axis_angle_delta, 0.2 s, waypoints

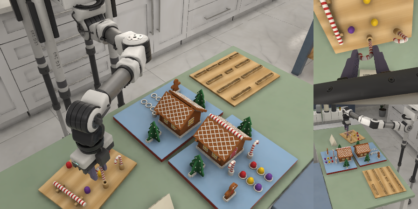R 792 -330 109, 0 0 -100, -27 96 0, 29. Base. Camera 1234 -487 781, -56 47 -68, 65 76 0

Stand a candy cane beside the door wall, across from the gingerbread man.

position: -0.8 2.2 4.4; rotation: -0.12 0.23 -0.97 1.1; gripper: 0.0
base: 0.0 0.0 0.0
